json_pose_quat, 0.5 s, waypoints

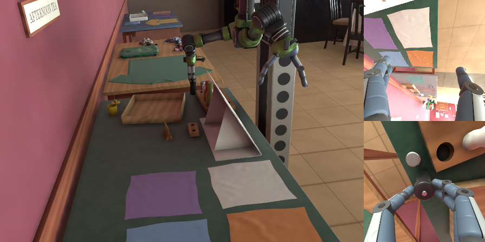R 267 -312 100, -1 5 -100, 26 97 4, 35, tips 0 -28 146, 12 24 147, -12 24 147. L 66 556 343, 19 42 -89, -97 23 -9, 126, tips 0 75 145, 12 -74 147, -12 -74 147. Base. Camera 511 1633 743, -7 -90 -42, -99 11 -7
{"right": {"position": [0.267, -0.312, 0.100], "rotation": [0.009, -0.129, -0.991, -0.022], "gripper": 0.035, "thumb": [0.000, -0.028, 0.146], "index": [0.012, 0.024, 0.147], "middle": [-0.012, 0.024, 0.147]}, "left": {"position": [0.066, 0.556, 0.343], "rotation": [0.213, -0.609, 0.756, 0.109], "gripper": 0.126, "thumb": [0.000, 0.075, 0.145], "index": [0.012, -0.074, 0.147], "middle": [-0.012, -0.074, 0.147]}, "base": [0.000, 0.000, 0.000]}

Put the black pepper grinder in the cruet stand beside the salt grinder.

{"right": {"position": [0.267, -0.313, 0.100], "gripper": 0.017, "thumb": [0.000, -0.009, 0.140], "index": [0.012, 0.012, 0.143], "middle": [-0.012, 0.009, 0.143]}, "left": {"rotation": [0.212, -0.609, 0.756, 0.109]}}
